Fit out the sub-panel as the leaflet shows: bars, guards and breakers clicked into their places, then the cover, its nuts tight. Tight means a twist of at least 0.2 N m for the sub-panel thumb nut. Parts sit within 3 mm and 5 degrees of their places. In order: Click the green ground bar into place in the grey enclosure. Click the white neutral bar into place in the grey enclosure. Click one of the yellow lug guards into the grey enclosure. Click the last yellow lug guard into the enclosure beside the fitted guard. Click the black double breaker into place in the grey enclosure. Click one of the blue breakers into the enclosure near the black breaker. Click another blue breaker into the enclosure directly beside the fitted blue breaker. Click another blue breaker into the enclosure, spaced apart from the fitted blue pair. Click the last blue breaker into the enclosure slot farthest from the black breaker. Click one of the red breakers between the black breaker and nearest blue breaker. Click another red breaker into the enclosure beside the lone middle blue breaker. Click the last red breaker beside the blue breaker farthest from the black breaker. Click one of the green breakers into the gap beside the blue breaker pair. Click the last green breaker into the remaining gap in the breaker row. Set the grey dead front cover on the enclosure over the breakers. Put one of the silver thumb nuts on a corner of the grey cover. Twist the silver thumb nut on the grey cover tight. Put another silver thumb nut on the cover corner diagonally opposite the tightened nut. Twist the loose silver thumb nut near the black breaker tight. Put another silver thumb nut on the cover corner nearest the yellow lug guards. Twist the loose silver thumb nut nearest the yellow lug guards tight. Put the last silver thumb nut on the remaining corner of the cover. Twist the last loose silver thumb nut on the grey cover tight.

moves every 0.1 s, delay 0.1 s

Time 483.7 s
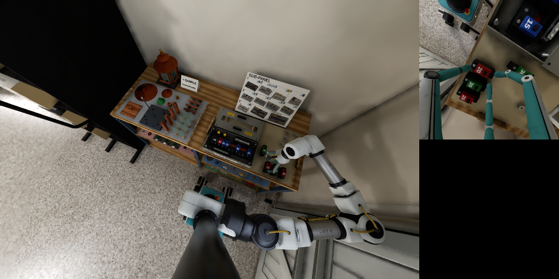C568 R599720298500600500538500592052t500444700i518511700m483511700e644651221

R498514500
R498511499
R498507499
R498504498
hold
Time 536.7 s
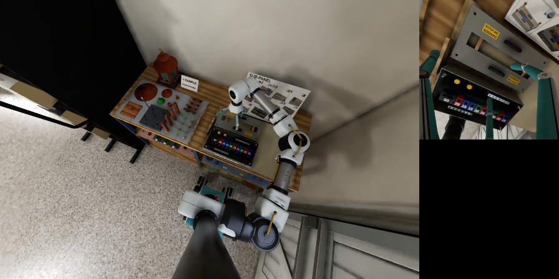C569 R541708362508600497592491462156t500375686i555533700m446533700e597643299

R472501435
R473505437
R476509445e510505494
R481513455
R487516469
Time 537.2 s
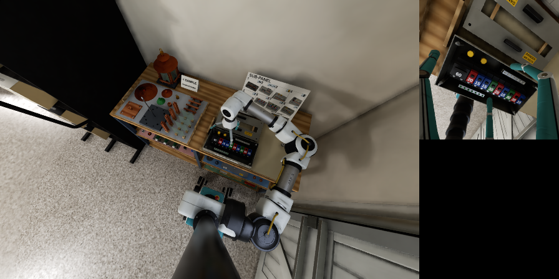C568 R531710338509600497592491462156t500375686i555533700m446533700e602644297

R491517481
R495513490
hold
R498503498
hold
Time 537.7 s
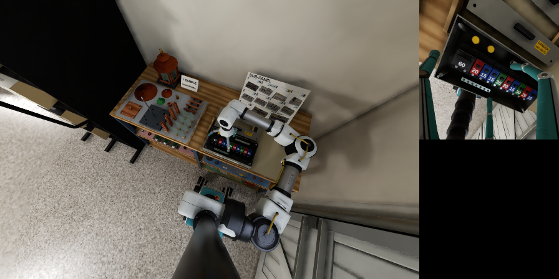C568 R528715331508600496592491462156t500375686i555533700m446533700e602646296

hold
R499499500
hold
hold
R499499500
hold
R499500500
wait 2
R501492505
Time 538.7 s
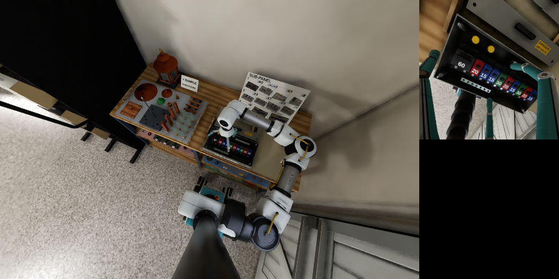C568 R529715332508600496592491462156t500375686i555533700m446533700e602647296

R504485512
R509481526
R514483538
R519487550
R522491557
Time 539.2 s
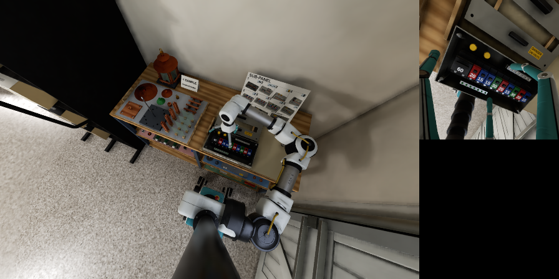C568 R532710340508600496592491462156t500375686i555533700m446533700e601644297

R524495561
R524498562
R524501563
R524505562
R522514557
